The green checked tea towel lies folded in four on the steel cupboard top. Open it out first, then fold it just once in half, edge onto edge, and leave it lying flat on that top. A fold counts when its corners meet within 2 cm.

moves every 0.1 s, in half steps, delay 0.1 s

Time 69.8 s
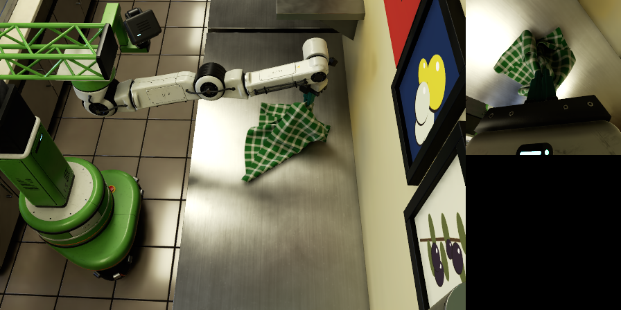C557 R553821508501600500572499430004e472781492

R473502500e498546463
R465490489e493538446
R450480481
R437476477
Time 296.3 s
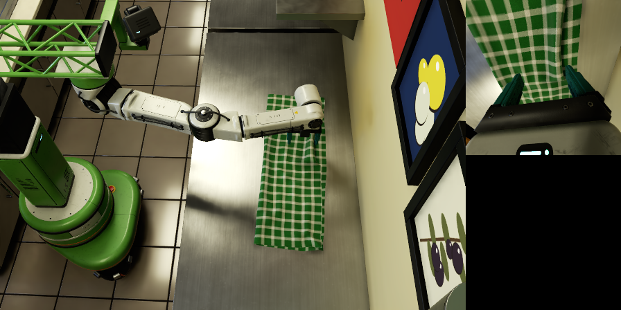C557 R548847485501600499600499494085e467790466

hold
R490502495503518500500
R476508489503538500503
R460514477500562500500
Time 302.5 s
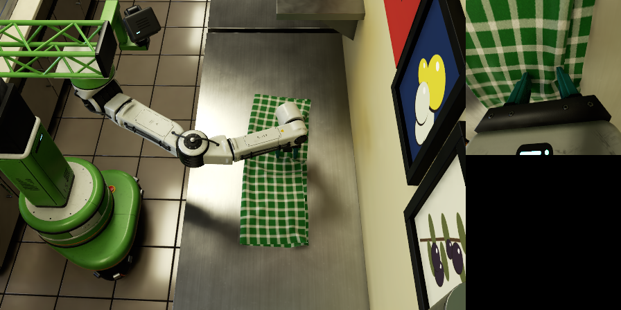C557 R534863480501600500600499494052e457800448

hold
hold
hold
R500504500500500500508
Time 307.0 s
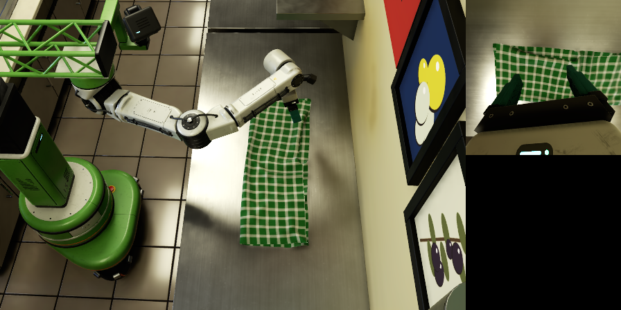C557 R540822503529596498505496400090e460780453

R498484507506518495500
hold
hold
hold
R498500483
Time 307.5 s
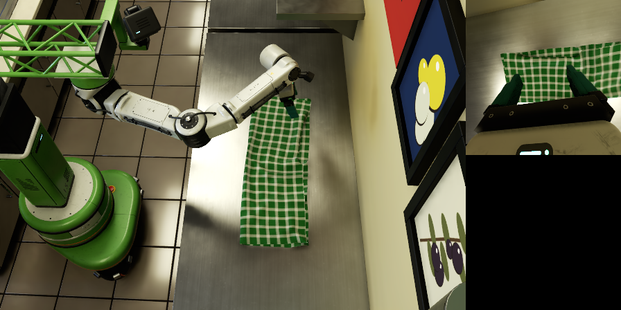C557 R540820504531595498497499400090e460779453

R496500463
R492500433
R489500409
R487498395
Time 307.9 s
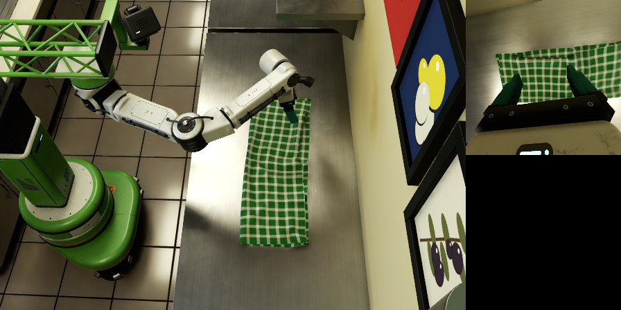C557 R539820494531595498497499400090e455780445

R485498393
R485500393e459514450
R487500392
R487500392
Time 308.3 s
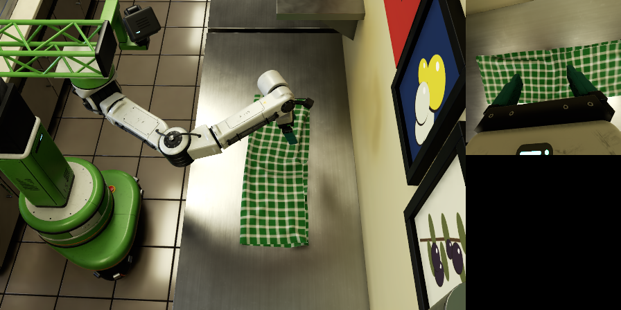C557 R537820471531595498497499400090e446782434

R487500392
R488500393
R488498402
R490498425
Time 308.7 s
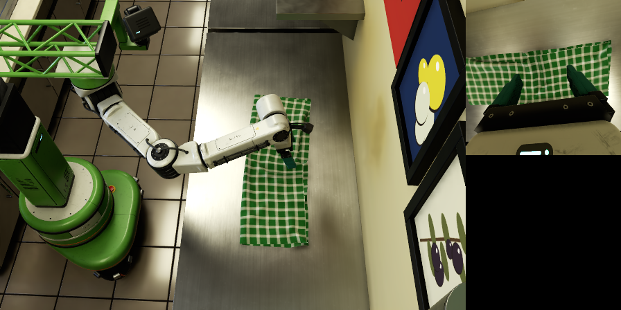C557 R534820449531595498497499400090e438783426

R493498449
R498500474
hold
hold
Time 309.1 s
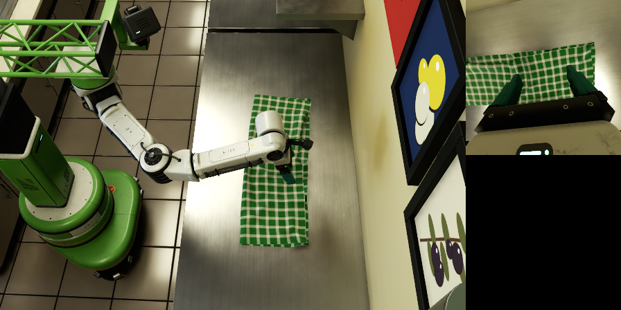C557 R533820439531595498497499400090e436783425

R500498500
hold
R500508494500500500497
R503526483499500501500
R510550466500500503488
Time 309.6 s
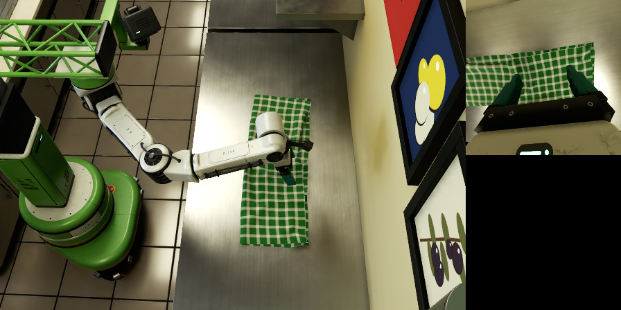C557 R534822438531595498497499400090e436784425

R513574452500502503500
R515588442500502503480
R516590441501502504500
R516590441501500504472
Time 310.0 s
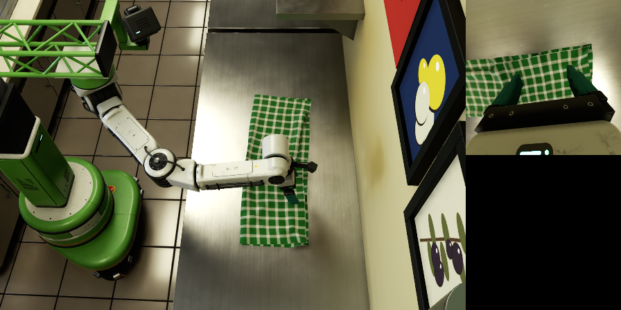C557 R537839426528596498496499400088e439793426

R515590442
R510580452500502500481
R508564468500502500500
R505548485
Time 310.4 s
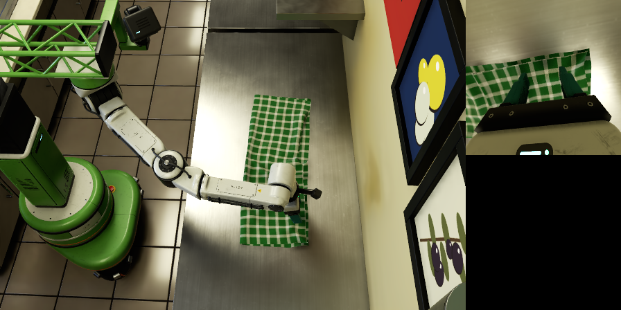C557 R540856417526597499496500400060e443800431

R503536494
R497526494499502501500
R493512493500504500500
R488504490500506500500
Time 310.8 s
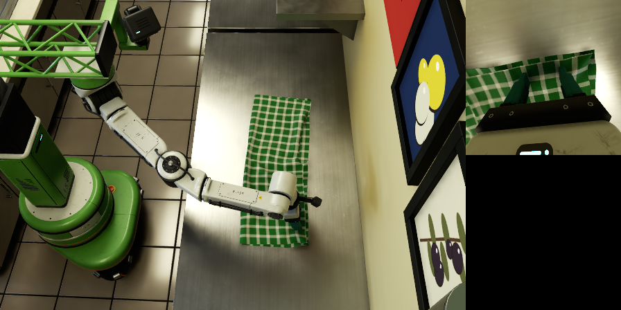C557 R540862415526597498494500400060e443803431

R484504482500508500500
R482504481500508500500
R481504480500510500500
R481504482499508501500
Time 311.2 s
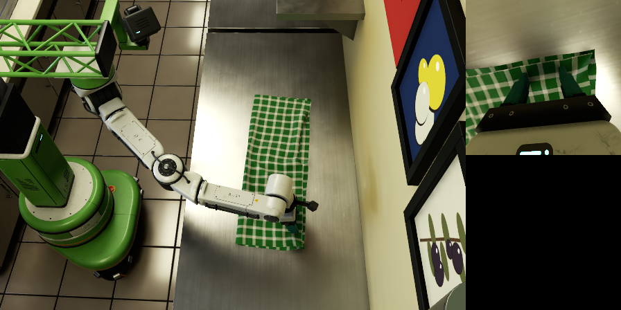C557 R536862412526596497488500401060e440803428

R484504485499506501500
R490504490500504500500
R495504494
hold
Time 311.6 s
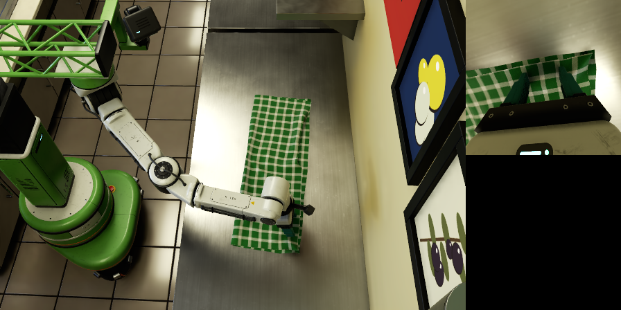C557 R534862410526596496485500401060e438803427

hold
R499492499
R499480501
R502464517501500501500
R504454537500500503507
